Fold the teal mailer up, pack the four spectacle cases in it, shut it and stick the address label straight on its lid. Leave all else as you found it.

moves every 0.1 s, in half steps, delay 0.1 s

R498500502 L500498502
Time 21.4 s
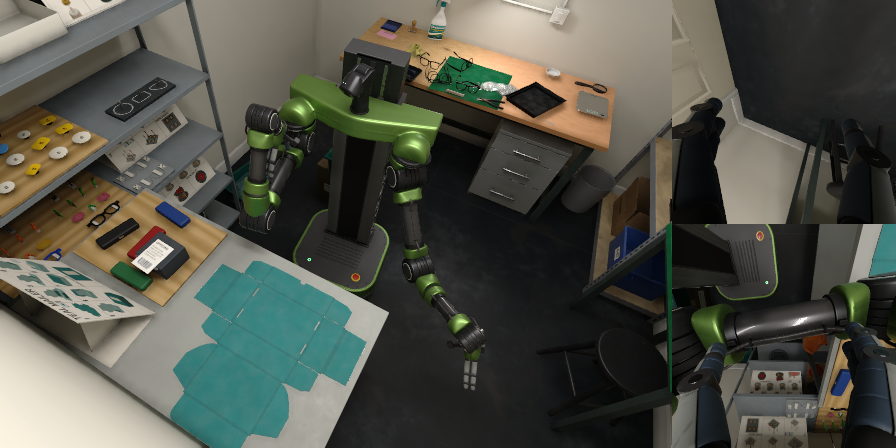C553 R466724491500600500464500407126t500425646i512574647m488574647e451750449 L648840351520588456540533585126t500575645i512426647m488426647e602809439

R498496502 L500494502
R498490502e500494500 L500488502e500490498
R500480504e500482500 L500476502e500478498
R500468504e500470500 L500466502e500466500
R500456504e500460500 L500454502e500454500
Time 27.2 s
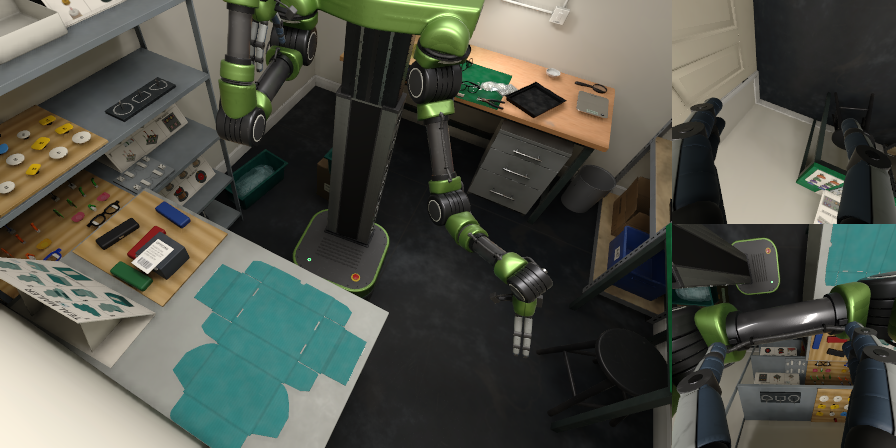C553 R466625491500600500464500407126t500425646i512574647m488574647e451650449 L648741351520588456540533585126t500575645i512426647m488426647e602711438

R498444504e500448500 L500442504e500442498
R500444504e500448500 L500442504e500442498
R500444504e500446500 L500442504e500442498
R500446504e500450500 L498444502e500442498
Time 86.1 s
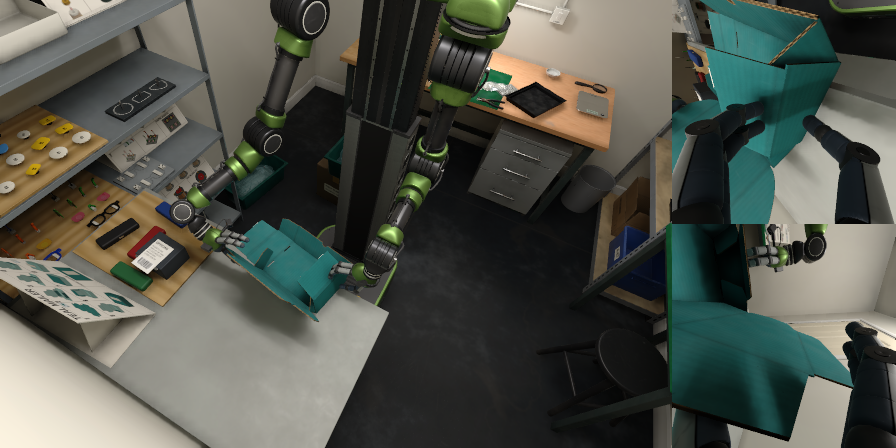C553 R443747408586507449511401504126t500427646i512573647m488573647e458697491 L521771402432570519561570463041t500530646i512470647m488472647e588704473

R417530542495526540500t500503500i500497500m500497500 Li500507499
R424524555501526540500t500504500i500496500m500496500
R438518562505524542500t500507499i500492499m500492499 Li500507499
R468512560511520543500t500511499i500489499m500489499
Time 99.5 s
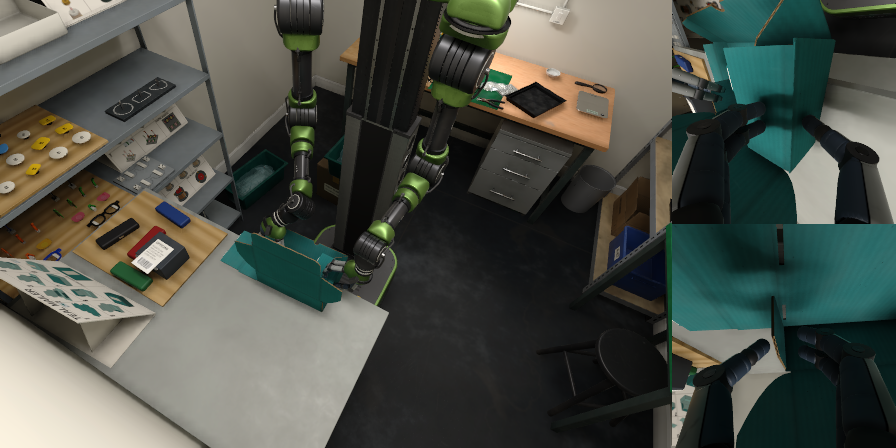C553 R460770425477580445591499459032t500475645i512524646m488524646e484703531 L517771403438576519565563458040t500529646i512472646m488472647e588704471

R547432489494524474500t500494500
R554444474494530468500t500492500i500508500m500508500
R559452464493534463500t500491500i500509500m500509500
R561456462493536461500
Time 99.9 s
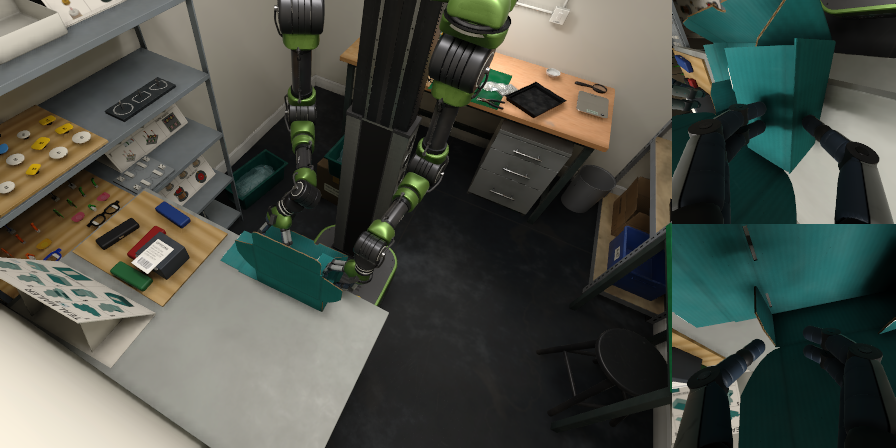C553 R466761423480581445585486449046t500468645i512531646m488531646e484703528 L517771403438576518565563458040t500529646i512472647m488472647e588704471

R561458466493538461500t500489500i500511500m500511500 Li500505500
R556462478493538461500t500494500i500506500m500506500
R553470494495538464500t500488500i500512500m500512500
R544484523497538464500t500494500i500506500m500506500 Li500505499
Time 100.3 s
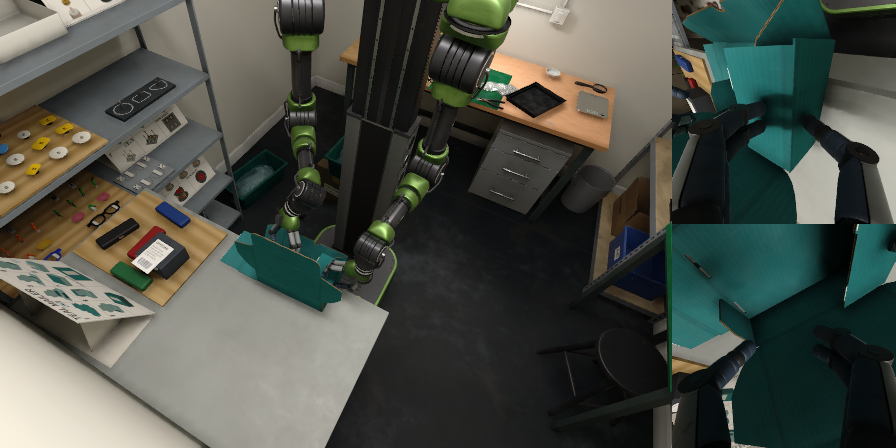C553 R477754418486582445565466432069t500456645i512542647m488542646e484704522 L517771403438576519565564458040t500529646i512472647m488472647e588704471

R536500555498540466500t500488500i500512500m500512500
R526516588500542468500t500495500i500505500m500505500
R520526610502544468500t500488500i500512500m500512500
R517532624504544468500t500494500i500506500m500506500
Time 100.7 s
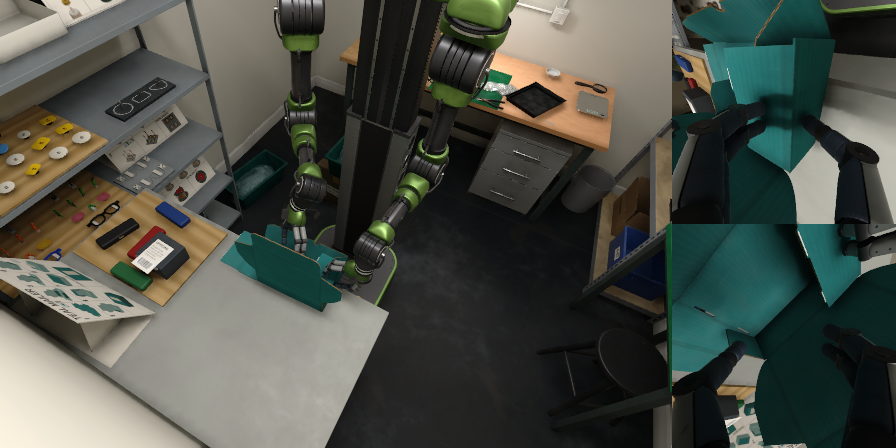C553 R482755426489584447545456422087t500447646i512551647m488551647e483703529 L517771403438576519565563458040t500529646i512472646m488472647e588704471

R515534629504544468500t500488500i500512500m500512500
R514534619506544470500t500495500i500506500m500506500
R509534597506544470500t500488500i500512500m500512500
R502530562508544470500t500488500i500512500m500512500
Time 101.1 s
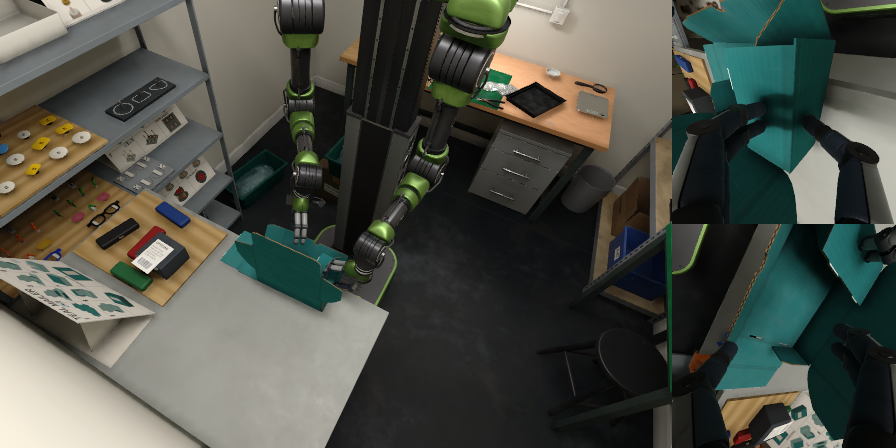C553 R484760445490587451517453414109t500437646i512562647m488562647e482700544 L517771403438576518565563458040t500529646i512472646m488472647e588704471

R496528528508544469500t500491500
R488526495508544469500t500495500 Li500505500
R484524471510544471500t500499500i500501500
R481522455510542471500
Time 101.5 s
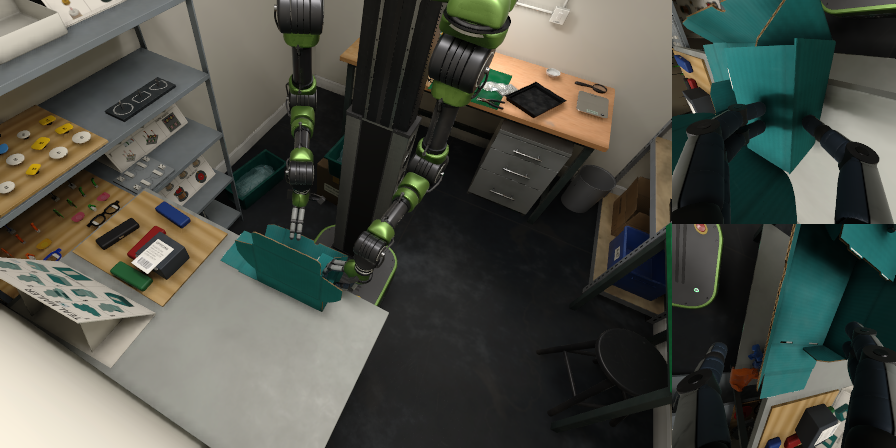C553 R484765450494590456488456411126t500425646i512574647m488574647e486700543 L517771403438576518565563458040t500529646i512472646m488472647e588704471

R480522448510542471500
R481518455508536474500
hold
R493504485503512492500
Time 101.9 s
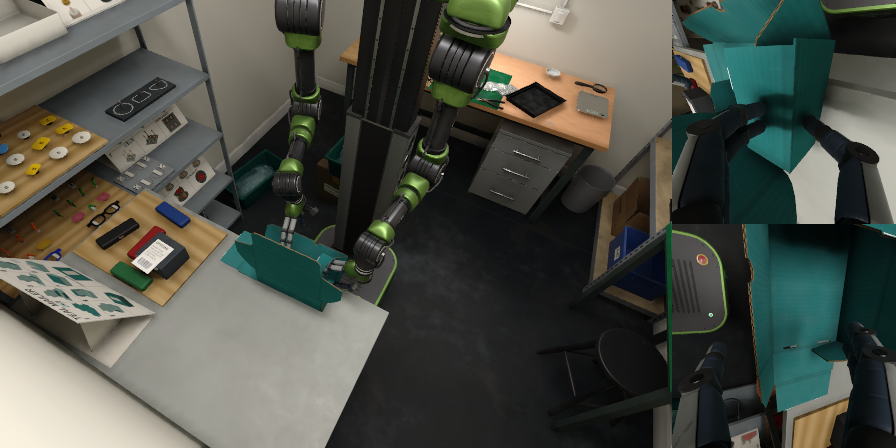C553 R481769442499592462461465415126t500425646i512574647m488574647e488703533 L517771403438576518565563458040t500529646i512472646m488472647e588704471

hold
R500500500
hold
hold
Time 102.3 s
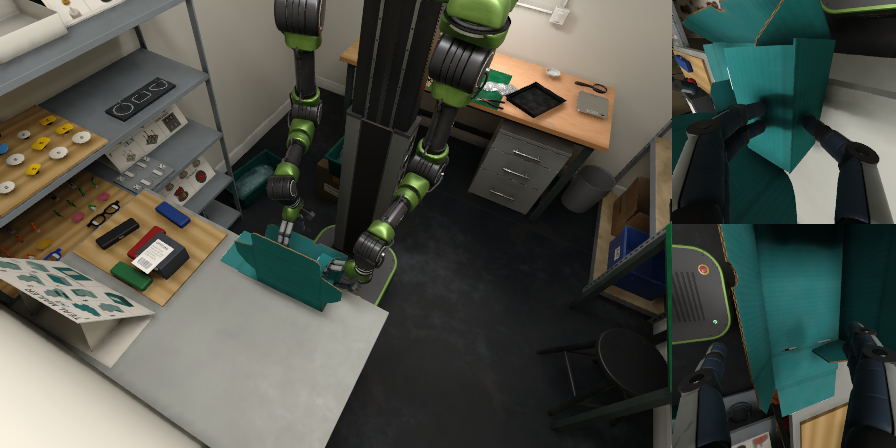C553 R480769441499593462459465415126t500425646i512574647m488574647e488703532 L517771403438576518565563458040t500529646i512472646m488472647e588704471

hold
R495518488 L500506506i500506501
R488534473 L500504506
R483540461502500500500
R479536456504502498500 L500504504
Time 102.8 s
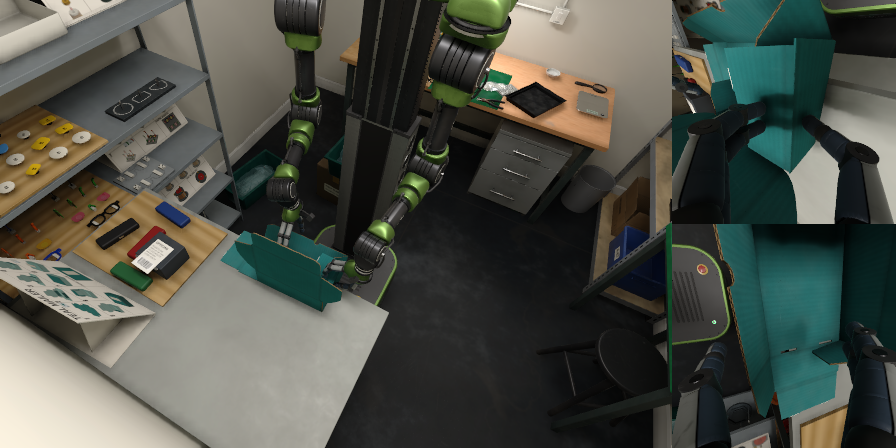C553 R479772439499593462459465415126t500425646i512574647m488574647e487703528 L517771403438576518565563458039t500529646i512473647m488472647e588704471

R479526454506502498500
R479518454508500497500 Li500505499
R481518459510500495500 Li500504499
R484526467515500493500
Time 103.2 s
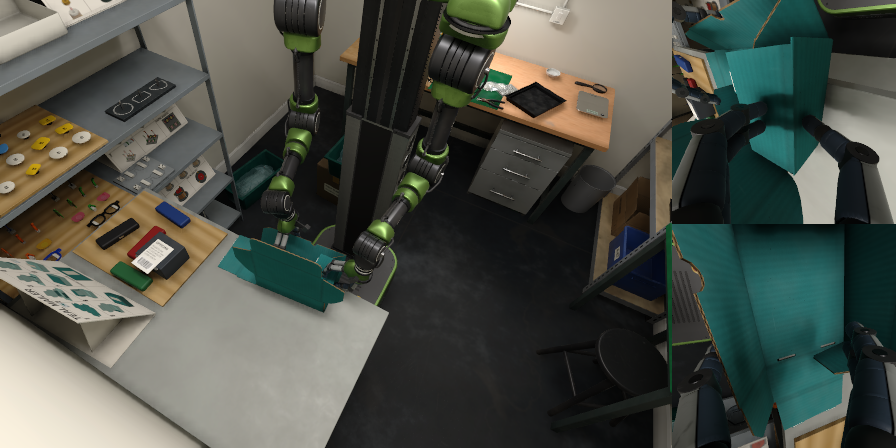C553 R476777431501594466459470414126t500424645i512574647m488574647e486704518 L517771403438576518565563458039t500529646i512473647m488472647e588704471

R493542485517500493500 Li500504499
R502556502517500493500 Li500503499
R507560517512500495500
R510558523t500501500 Li500503499
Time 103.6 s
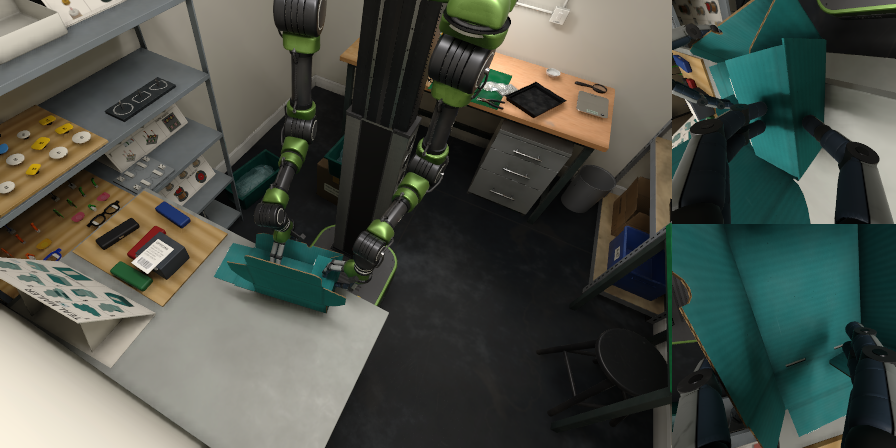C553 R475783429505596474458478412126t500424645i512574647m488574647e484704510 L517771403438577518565563458039t500529646i512473647m488472647e588704471

R509554521 Li500503499
R507548517t500501500
R505534510 Li500503499
R504520506 Li500502499
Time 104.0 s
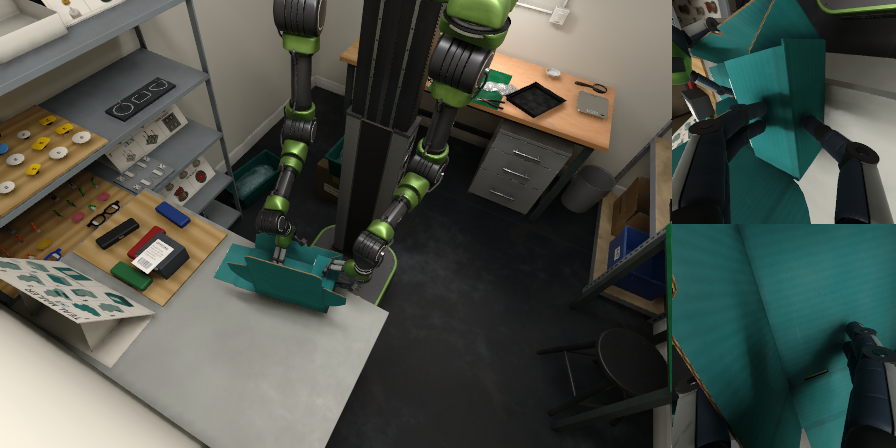C553 R476791432505597476457480412126t500425645i512574647m488574647e484704509 L517771403438577518565563458039t500529646i512473647m488472647e588704471

R502510504 Lt500499499
R500508502502500498500
Rm500496502
Rt500499500i500499500m500495502
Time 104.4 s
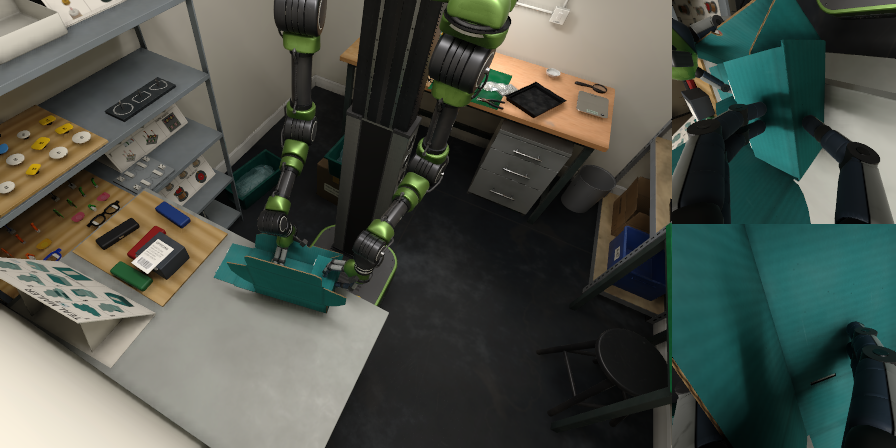C553 R477792433505597474458479412126t500425645i512575646m488577645e484704510 L517771403438577518565563458039t500529645i512473646m488472647e588704471

Rt500501500i500498500
R498506500508500497500t500505502i500496502m500493503 Li500502500
R498504498512500495500t500507502i500494502m500492503
R497502492517500493500i500495502
R495502488517500491500 Lt500500501
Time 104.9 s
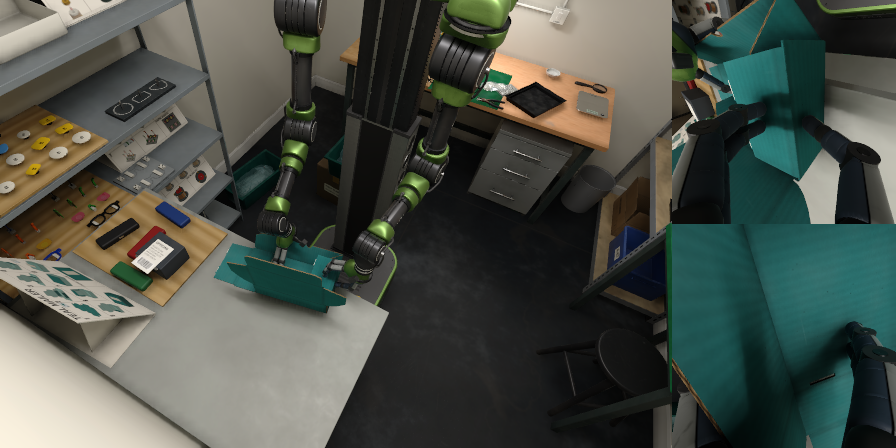C553 R476792432506597477457481412126t500431647i512573647m488576645e484704508 L517771403438577518565563458039t500529645i512473646m488472647e588704471

R491502485519500491500t500502501i500496501m500492503
R491502481517500491500i500496501
R489504481517500491500
R489506481517500491500t500501500 Li500502500
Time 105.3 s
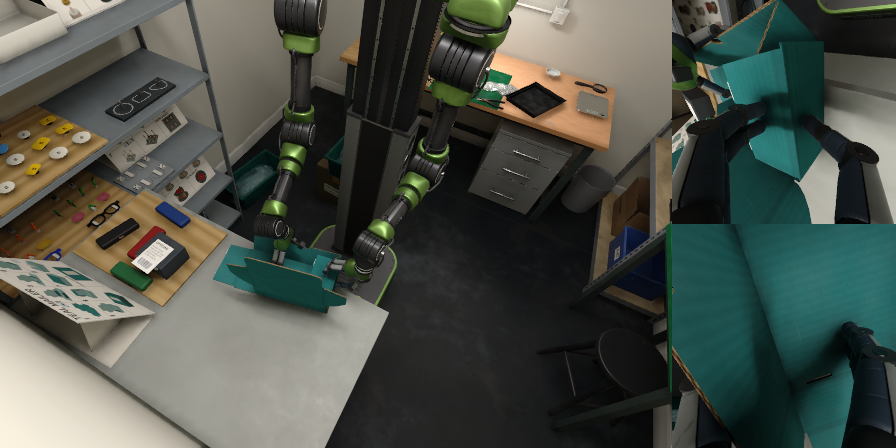C553 R475791430508598481457486411122t500433648i512569648m488574646e482703503 L517771404438577518565563458039t500529646i512472646m488472647e588704471

R491506483
R491508485515500493500
R493508485 Li500502500
R493510487i500499500
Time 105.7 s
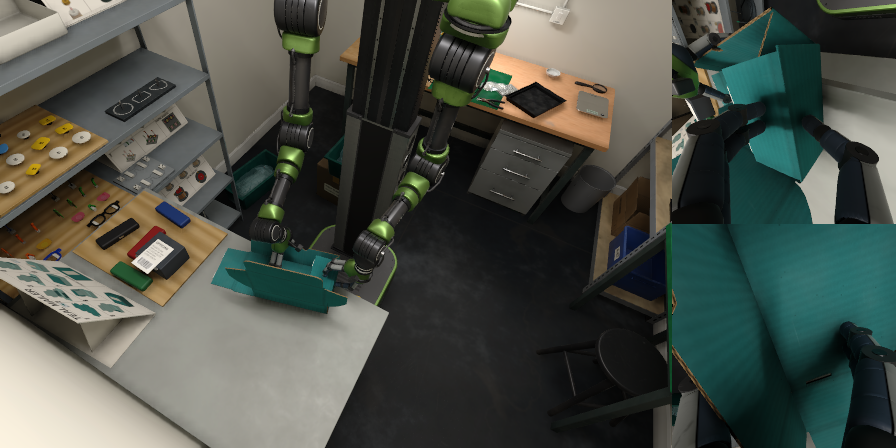C553 R474790428509598484457490410121t500433648i512568648m488574646e481703499 L517771404438577518565563458040t500529646i512472647m488472647e588704471

R495510490
R496510494510500495500 Li500503500
Rt500501500m500493502
hold
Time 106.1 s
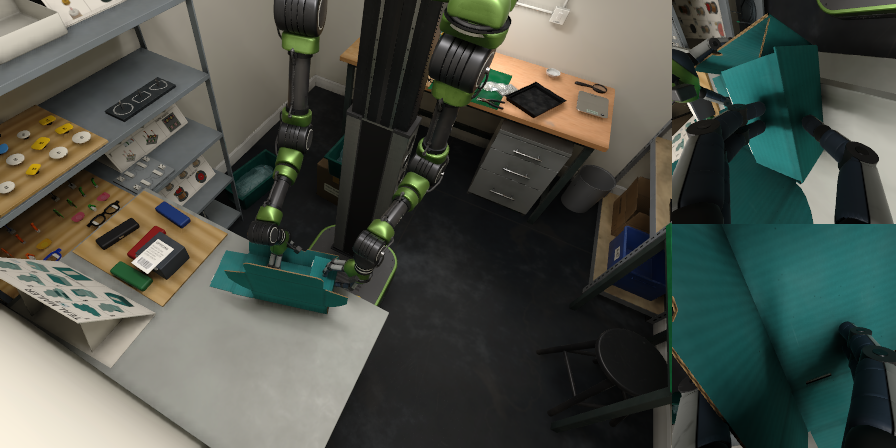C553 R474790427510598485457490410120t500434648i512568648m488573646e480702497 L517771404438577518565563458040t500529646i512471647m488472647e588704471

R498512500
Ri500499500
R498510502t500501500
R499496508500500496500 Li500504500
R499482516492500499500m500493502
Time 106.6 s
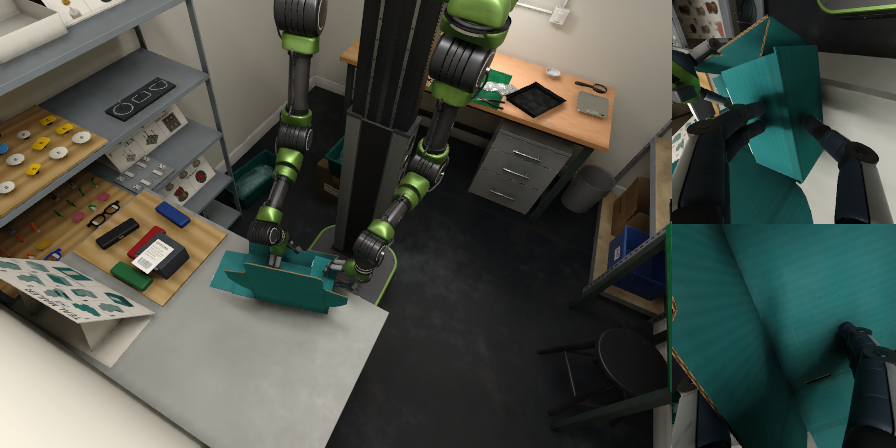C553 R474790427510598485457490410118t500435648i512567648m488573646e480702497 L517771403438576518565563458040t500529646i512471647m488472647e588704471

R492466522485498509500i500499500
R482454525480494521500t500501500i500498501m500495502 Li500505499
R472452526480492531500t500503500i500497500m500496501
R462456527482490535500t500497498i500501499m500499499 Li500506499
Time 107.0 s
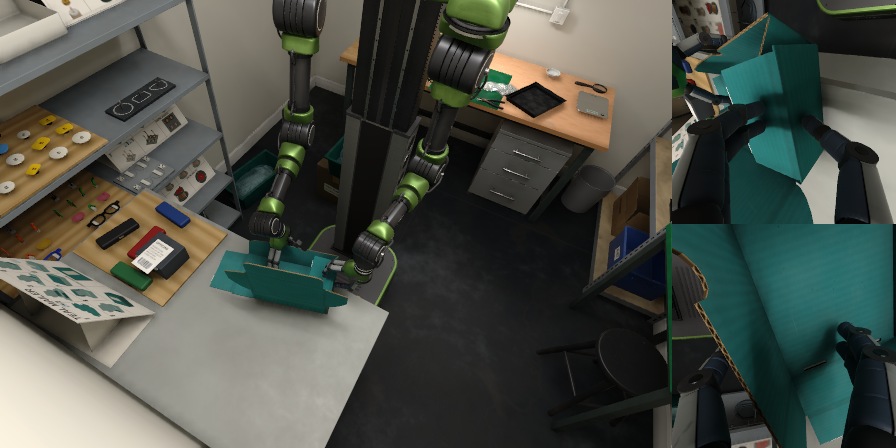C553 R470783430500597475461477411110t500437648i512564648m488565648e483704508 L517771403438576518565563458040t500529646i512471647m488472647e588704471

R450464531487488537500t500504497i500493498m500492498 Li500505499
R437474534495488538500t500506498i500492499m500492499 Li500505499
R429484537501488536500t500509499i500491499m500490499
R425490537504490534500t500511500i500490500m500489500
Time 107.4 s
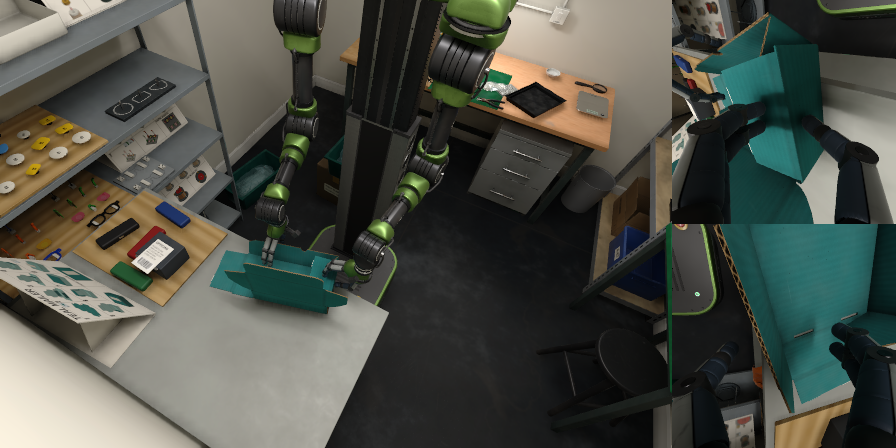C553 R460779435483594471473468409095t500443646i512556647m488555647e486704517 L517771403438576518565563458040t500529646i512472647m488472647e588704471

R426496533506490530500t500512500i500489500m500489500
R430500529504492524500t500512500i500489500m500488500
R448502520505494518500t500511500i500489500m500488500
Rt500512500i500489500m500488500
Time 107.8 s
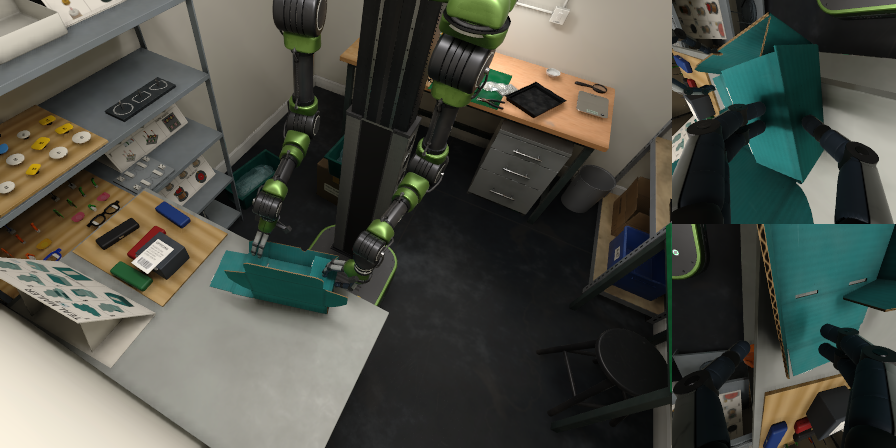C553 R451779439474592473480467408070t500456646i512545647m488543647e486704519 L517771403438576518565563458039t500529646i512472647m488472647e588704471

R488500505t500512500i500489500m500488500
Rt500511500i500488500m500489500 Li500505499
Rt500505500i500495500m500495500
Rt500504500i500494500m500496500 Li500506499
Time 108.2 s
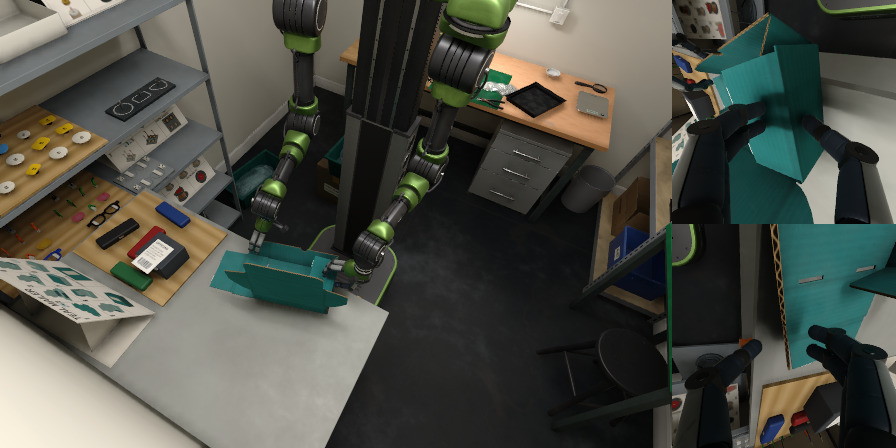C553 R449779440472592473482467407044t500469646i512531647m488530647e486704519 L517771403438576518565563458039t500529646i512472647m488472647e588704471

Rt500504499i500497499m500497499
R502498498502500498500t500502500i500497500m500498500
Rt500504499i500496499m500496499
Rt500503500i500497500m500497500
R502500500t500505500i500495500m500495500
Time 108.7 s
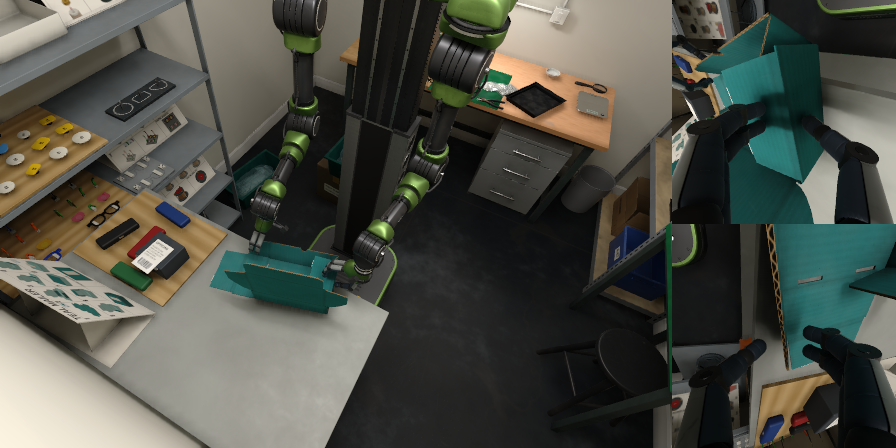C553 R449779439472592474482468407037t500473645i512528646m488527646e486704518 L517771403438576518565563458039t500529646i512472647m488472647e588704471

Ri500495500
Rt500504500i500495500m500496500
Rt500505500i500495500m500496500
Ri500495500m500496500
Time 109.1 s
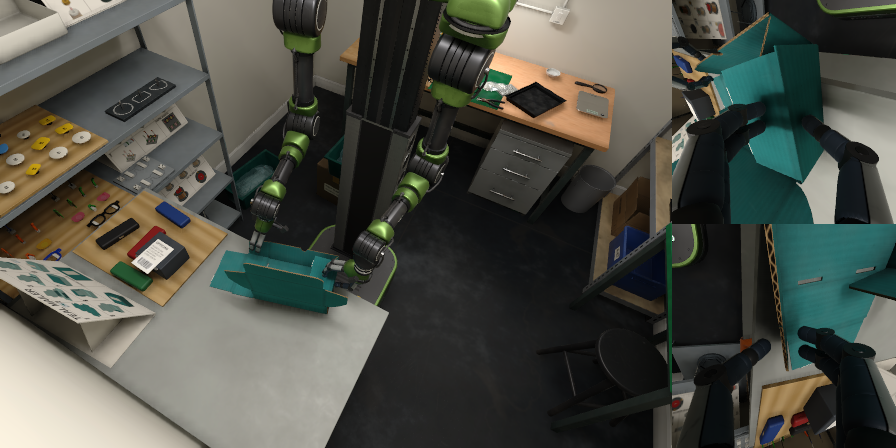C553 R449779439472593474482469407027t500478645i512522646m488522646e486704518 L517771403438576518565563458039t500529646i512472647m488472647e588704471

Rt500504500i500495500m500496500
Rt500504500i500495500m500496500
Rt500504500i500495500m500496500
Rt500504500i500495500m500496500 Li500507499
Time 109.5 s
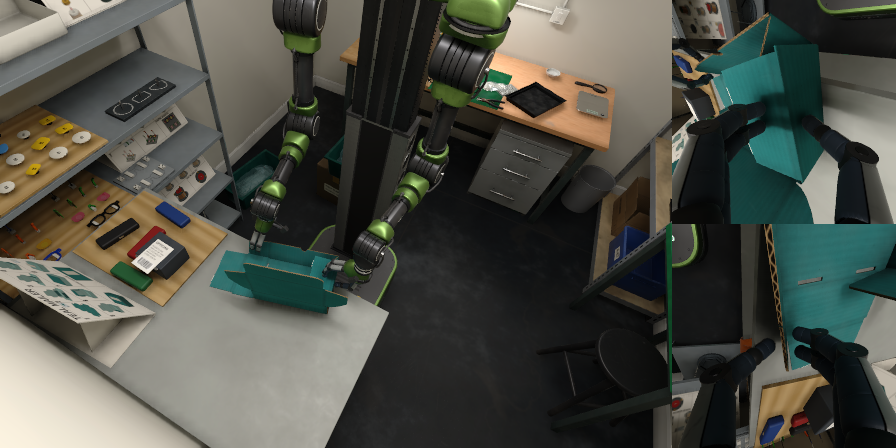C553 R449779439472593474482469407017t500483645i512516647m488517646e486704518 L517771403438576518565563458039t500529646i512472647m488472647e588704471

Rt500504500i500495500m500496500
Rt500504500i500495500m500496500
Rt500504500i500495500m500496500
Rt500504500i500495500m500496500
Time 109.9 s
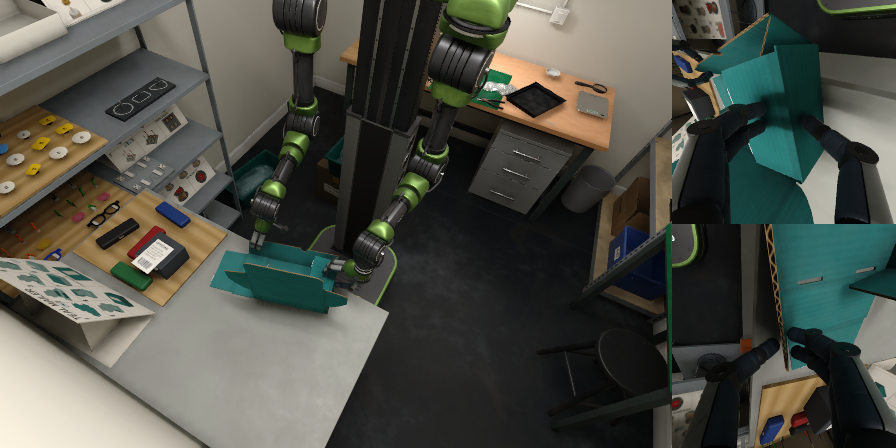C553 R449779439472593474482469407006t500488645i512510647m488512646e486704518 L517771403438576518565563458039t500529646i512472647m488472647e588704471

Rt500504500i500495500m500496500
Rt500505500i500495500m500495500
Rt500502500i500500499m500495500
R500500500502498502500t500499500i500500499m500495500
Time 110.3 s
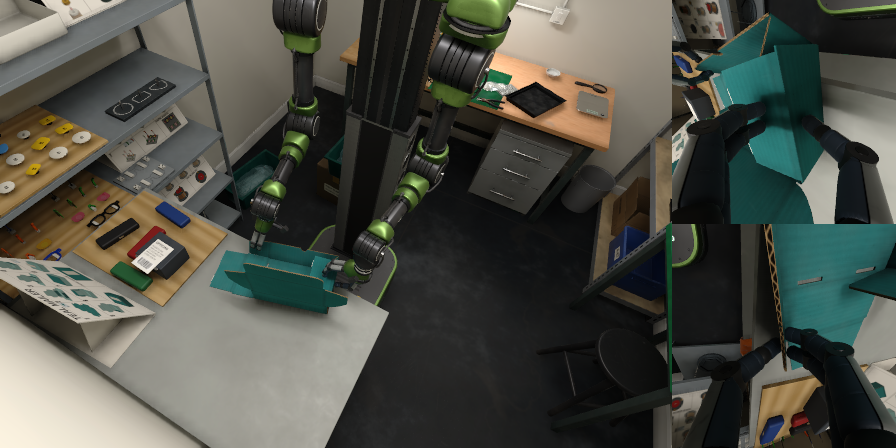C553 R449779439472593474482469407000t500491646i512509647m488508647e486704518 L517771403438576518565563458039t500529646i512472647m488472647e588704471

R500498496502486506500t500506498i500494498m500497499
R501496490503470510500t500516492i500486494m500491495
R499494486503458512500t500525486i500480491m500484491
R501494484503452514500t500525484i500478489m500482490
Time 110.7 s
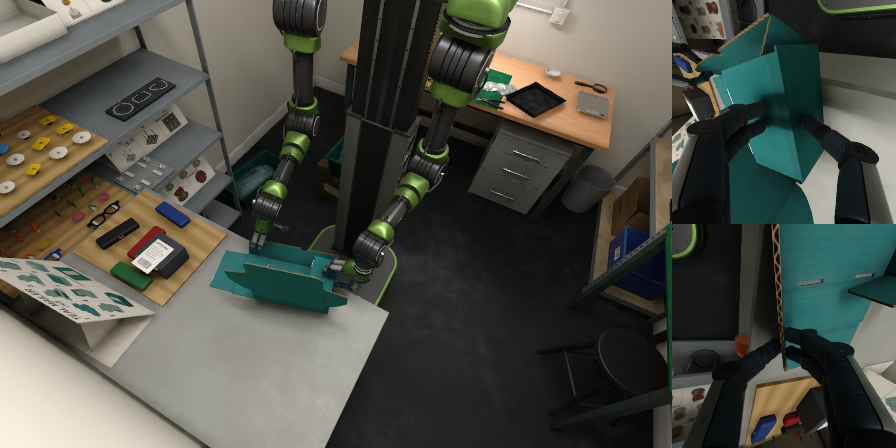C553 R449779438472592471497470405000t500493645i512507647m488507646e486704518 L517771403438576519565563458039t500529646i512472647m488472647e588704471

R501492484503450516500t500524485
R503492482503450516500
R505492482503450516500t500523486 Li500507499
R507492482503450516500
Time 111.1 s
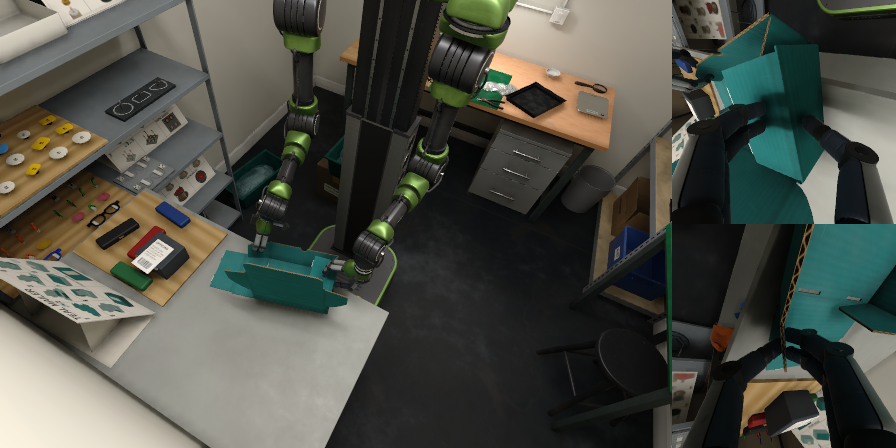C553 R449778435473590466522472407000t500493644i512507647m488507646e486704520 L517771403438576518565563458039t500529646i512472647m488472647e588704471

R509494485503450516500
R509494485503450516500
R511494485503450516500
R511494485505450516500
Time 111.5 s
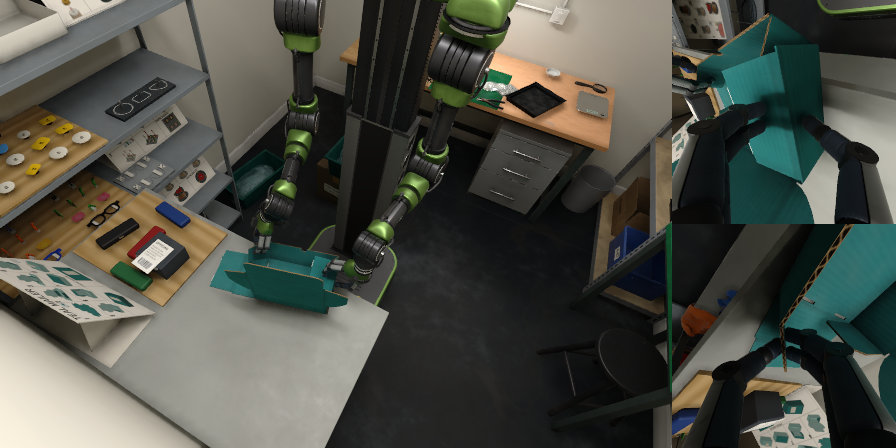C553 R450777432476588460552477417000t500493644i512507647m488507646e486704522 L517771403438576519565563458039t500529646i512472647m488472647e588704471

R511494485507450517500
R513496483507450515500
R513498483509450513500
R515498483511450513500
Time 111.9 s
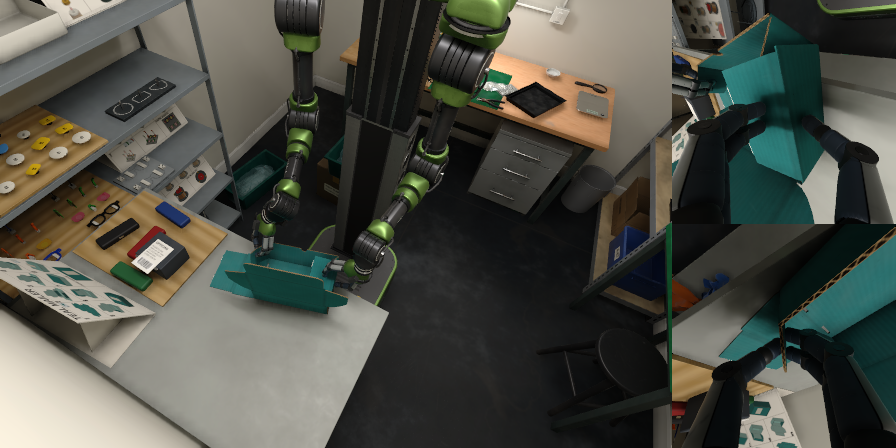C553 R452777429479588458571484431000t500493644i512507647m488507646e486704524 L517771403438576518565563458039t500529646i512472647m488472647e588704471

R515500483513450511500
R515502483517452509500
R513504481522454506500
R513506481526456504500
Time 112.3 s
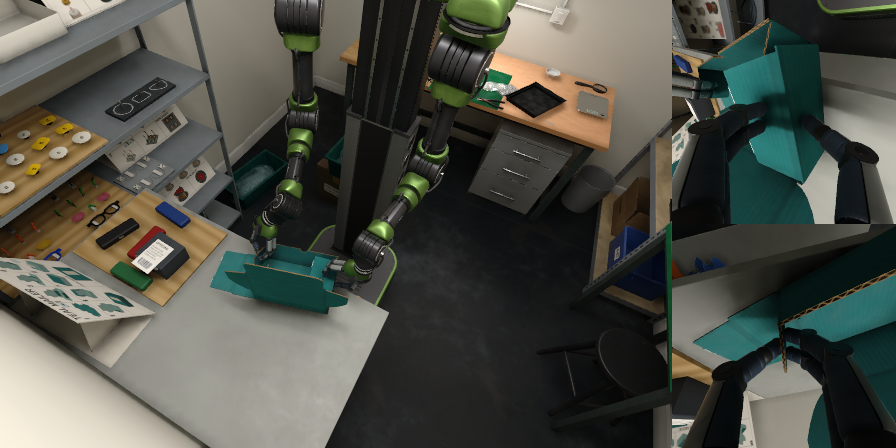C553 R454777426486591461587493452000t500493645i512507646m488506646e486704523 L517771403438576518565563458039t500529646i512473647m488472647e588704471

R511508481526460502500
R509510481526468500500
R507510484526476498500 Li500505500
R505510486524482498500
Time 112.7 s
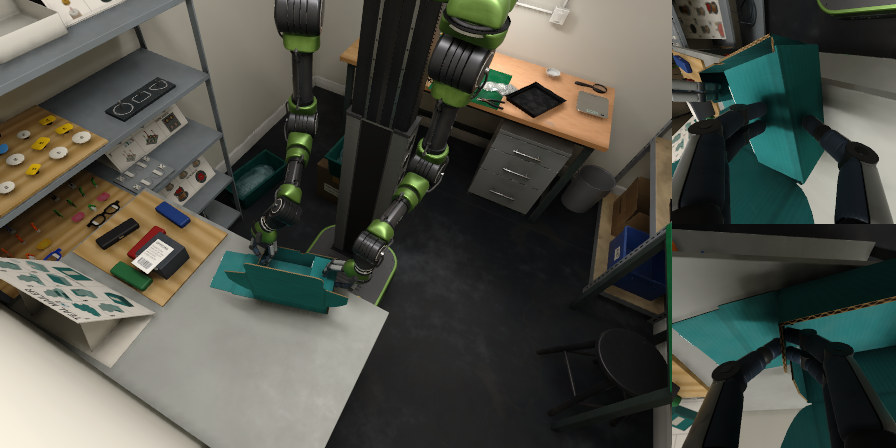C553 R456778423492596472595499469000t500493644i512507646m488506646e485704517 L517771403438577518565563458039t500529646i512473647m488472647e588704471

hold
R502504496510494499500 Li500504499
hold
hold
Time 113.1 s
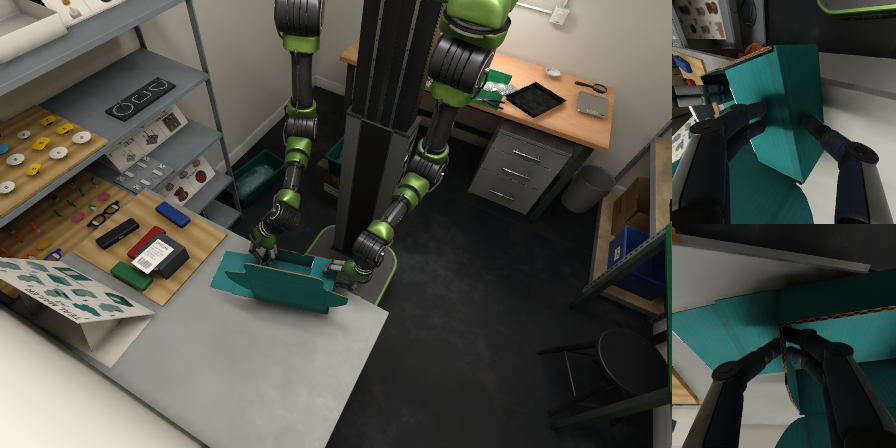C553 R456779422494598479597500474000t500493644i512507646m488506646e485704513 L517771403438577518565563458039t500529646i512473647m488472647e588704471

hold
hold
Rt500523487i500478488 L502502506500486498500i500503499
L499504508500472498500
L497506510498462496500
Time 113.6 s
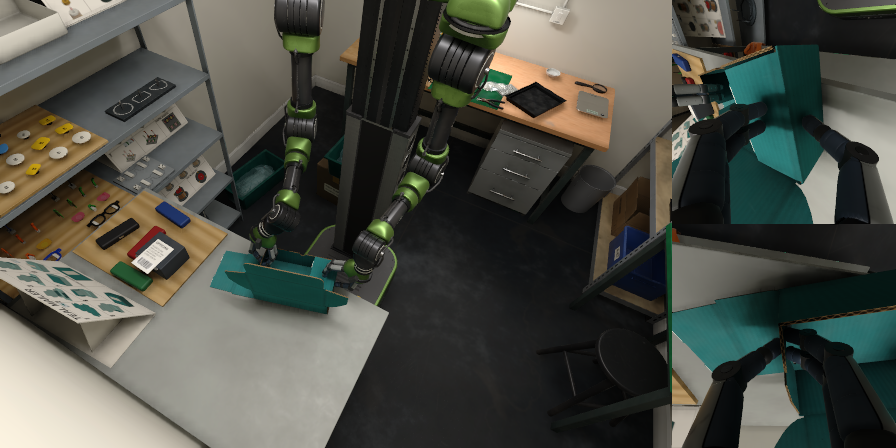C553 R456779422494598479597500474000t500493645i512507646m488506646e485704513 L517772404438577515568563461039t500529646i512473646m488472647e589704472

L497506512497460492500t500498500m500501500
L495506510495464486500t500499500i500502500
L495508510494472477500t500497500i500499501m500503500
L493510508494480468500t500496499i500501500m500503499
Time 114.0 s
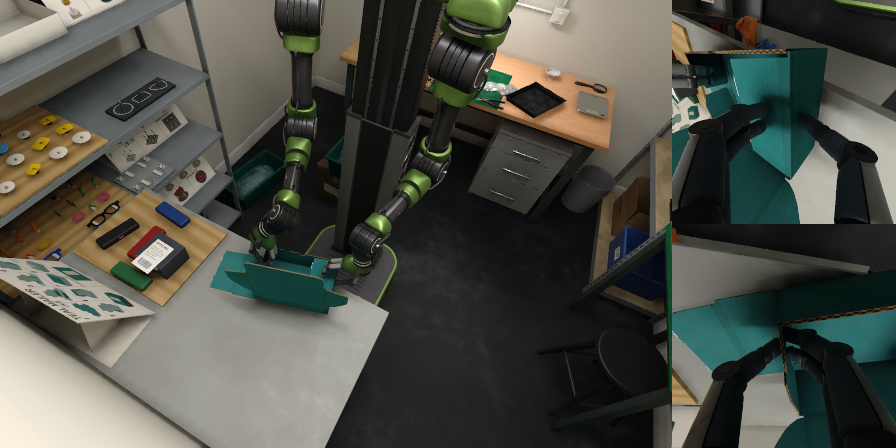C553 R456779422494598479597500474000t500493645i512507646m488506646e485704512 L516772405441581501578557474036t500527646i512474646m488473647e591703473

L494512506493486459500t500494498i500503500m500504499
L496512506493490455500
L498512504491492453500
L500512504491492451500
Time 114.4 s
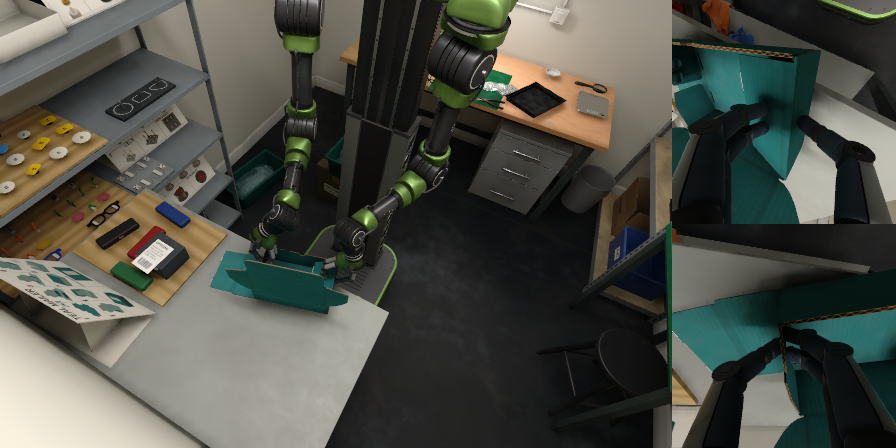C553 R456779422494598479597500474000t500493645i512507646m488506646e485704512 L516774405463593494591535478029t500522644i512475646m488477646e588704467

L502512504491494453500
L502510504494496466500
hold
L502504502499498490500
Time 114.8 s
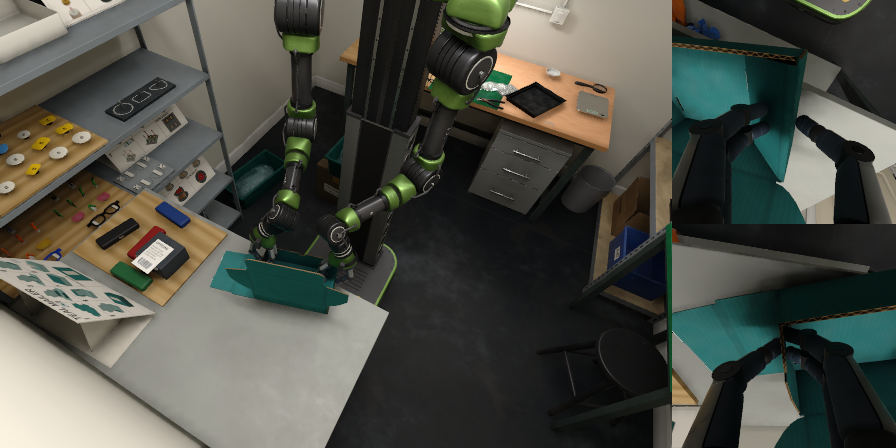C553 R456779422495598479597500474000t500493645i512507646m488506646e485704513 L516775405479597489596518479028t500522644i512475646m488477646e582704463

R502502502 L504504502
L504504502
hold
hold
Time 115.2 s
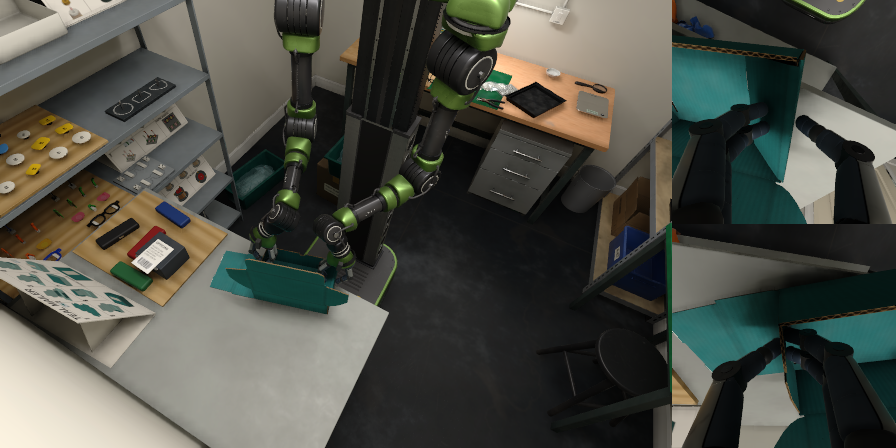C553 R456779422494598479597500474000t500493645i512507646m488506646e485704513 L516775405480597489596517480029t500522644i512475646m488477646e581704462

hold
hold
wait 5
Rt500522487i500477487 L502520502500500498500
L500536502498500496500
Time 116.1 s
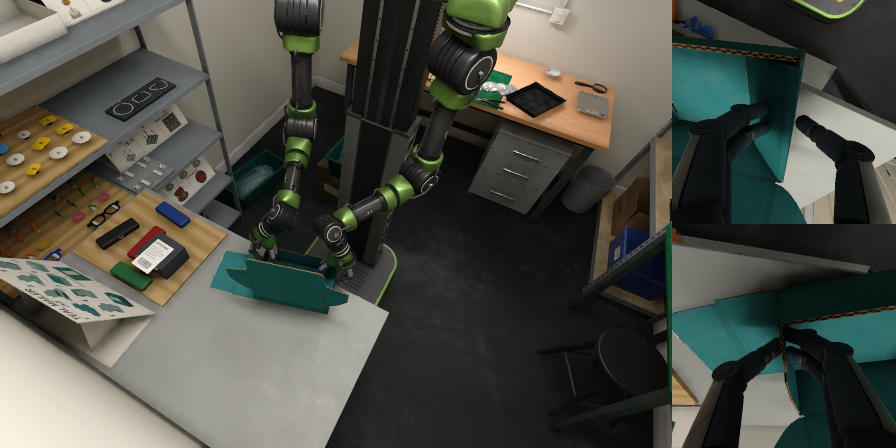C553 R456779422494598479597500474000t500493645i512507646m488506646e485704513 L516776405480597489596517480028t500522644i512475646m488477646e581704462

L500550502497500492500t500502501i500501500m500499500
L498554502495500490500t500505501i500499500m500497500
L498552502493498481500t500507502i500497501m500496501
L498544502492496475500t500506501m500496501
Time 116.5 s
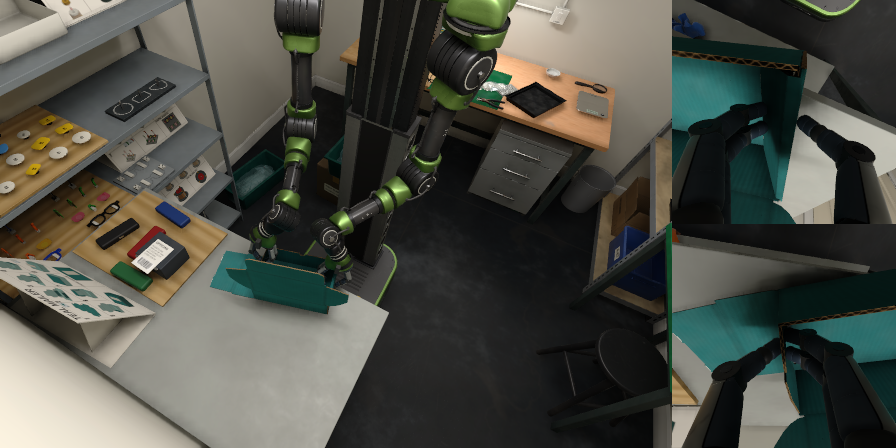C553 R456779422494598479597500474000t500493645i512507646m488506646e485704513 L516783405485598486597512479035t500526645i512472646m488474646e578704460

L498530502493496479500
hold
L502506502498500494500m500499500
Lt500495500m500504500
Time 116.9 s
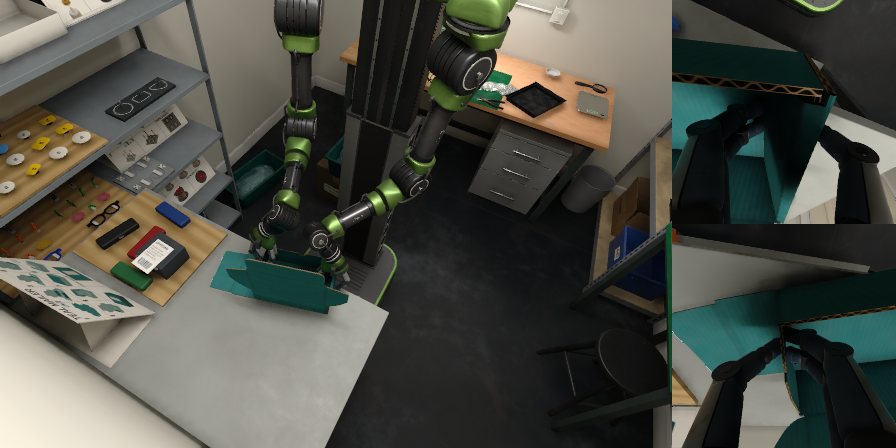C553 R456779422494598479597500474000t500493645i512507646m488506645e485704513 L515787405494598483598503481041t500529646i512470647m488471647e573704458

Lm500505500
Lt500495500m500502500
Lt500495500m500500499
Lt500495500
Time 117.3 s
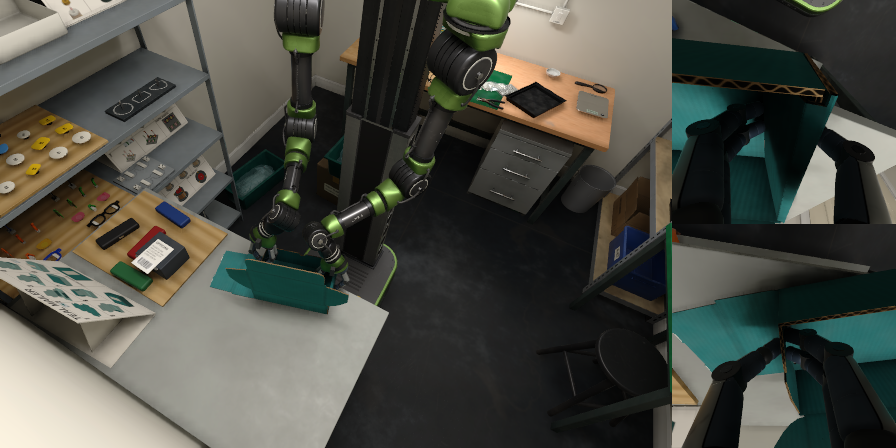C553 R456779422494598479597500474000t500493645i512507646m488506645e485704513 L515787405494598483598502481035t500523646i512470647m488472647e572704458

Lt500495500
Lt500495500
Lt500495498i500505499m500504499
Lt500486494i500514497m500513497
Lt500477489i500522494m500520495
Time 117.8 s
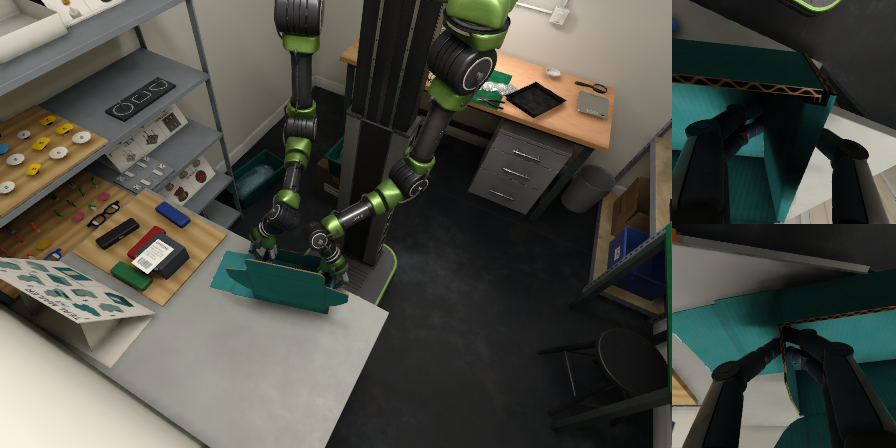C553 R456779422494598479597500474000t500493645i512507646m488506645e485704513 L516787405495598483598502481031t500519645i512470647m488472646e573704458

Lt500476488i500521493m500519494
Lt500476488i500519494m500518494
Lm500517495
Li500515496
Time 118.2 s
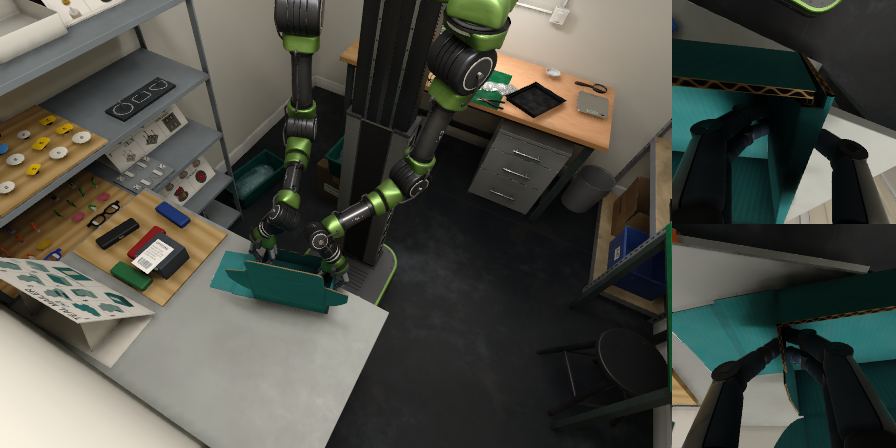C553 R456779422494598479597500474000t500492645i512506646m488506646e485704513 L516787405495598483598502481017t500514643i512479644m488480644e573704458

Lt500479490i500513496
hold
hold
Lt500481491i500512497m500512496
